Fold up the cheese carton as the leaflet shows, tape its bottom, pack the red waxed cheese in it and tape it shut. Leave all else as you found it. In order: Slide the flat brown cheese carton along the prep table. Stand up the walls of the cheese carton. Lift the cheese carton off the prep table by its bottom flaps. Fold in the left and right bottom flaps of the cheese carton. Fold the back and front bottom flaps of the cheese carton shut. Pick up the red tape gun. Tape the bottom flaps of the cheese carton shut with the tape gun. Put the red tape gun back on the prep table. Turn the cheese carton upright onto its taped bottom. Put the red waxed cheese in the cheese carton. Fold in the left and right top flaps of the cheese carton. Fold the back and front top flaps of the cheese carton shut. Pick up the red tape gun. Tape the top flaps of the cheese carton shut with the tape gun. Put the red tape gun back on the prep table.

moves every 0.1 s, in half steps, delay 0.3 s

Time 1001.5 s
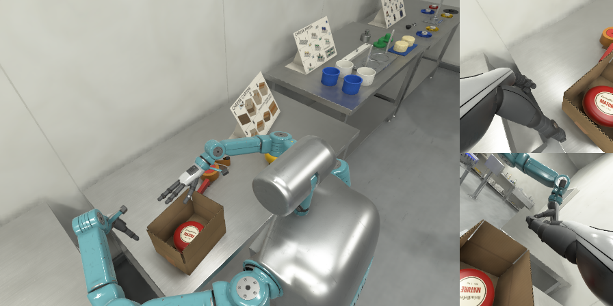C544 R446727420467590471432456441043t569588586i533639601m506653603e543708472 L401727383544590502563471428096t522507625i521394624m504391625e429690302

Rt509486507i498502498m500499501
Rt509452524i494497502m499494504
Rt487416531i491495503m499488504
Rt449397518i490491505m498482503
Rt442419500i494493503m499485499
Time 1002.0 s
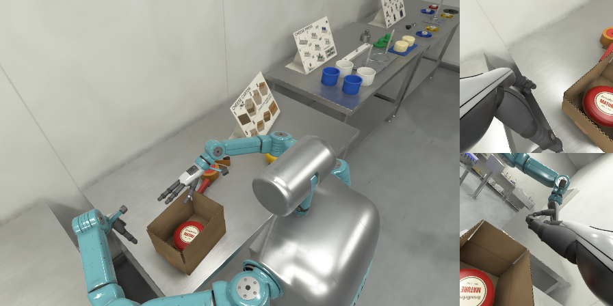C544 R446727420467590471432456441045t570586588i533639601m506652604e543708472 L401727383544590502563471428096t515512623i521394624m504393625e429690302

Rt457454489i497496502
Rt480481490m500497499
Rt493492492
Rt497498495
Rt497499498 B500498502
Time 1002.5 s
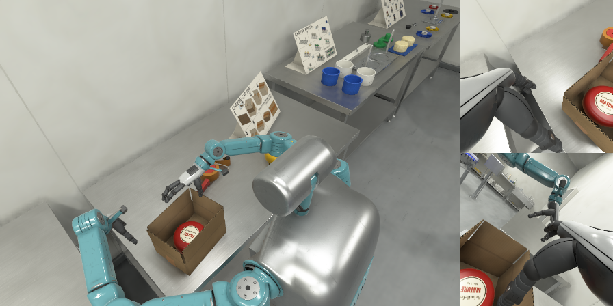C544 R446727420467590471432456441096t525471614i522630607m504631608e543708472 L401727383544590502563471428096t515512623i521394624m504393625e429690302

Rt498500499 B498489509
B497474522
B496459534
B495449542
B494446545
